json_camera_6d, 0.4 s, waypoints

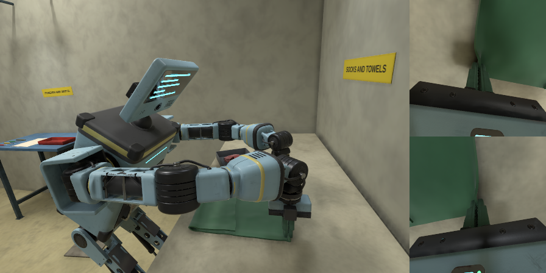R 251 290 617, 9 96 28, 96 -2 -27, 3. L 313 216 852, 9 96 27, -96 2 26, 3. Base. Camera 1326, -9 -96 -28
{"right": {"position": [0.251, 0.290, 0.617], "rotation": [0.250, -0.296, 0.922, 0.964, -0.016, -0.266], "gripper": 0.003}, "left": {"position": [0.313, 0.216, 0.852], "rotation": [-0.248, 0.285, -0.926, -0.964, 0.020, 0.264], "gripper": 0.003}, "base": [0.000, 0.000, 0.000]}

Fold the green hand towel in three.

{"right": {"position": [0.227, 0.262, 0.615], "rotation": [0.248, -0.293, 0.923, 0.965, -0.010, -0.262], "gripper": 0.004}, "left": {"position": [0.290, 0.188, 0.850], "rotation": [-0.248, 0.288, -0.925, -0.965, 0.015, 0.263], "gripper": 0.004}, "base": [0.000, 0.000, 0.000]}
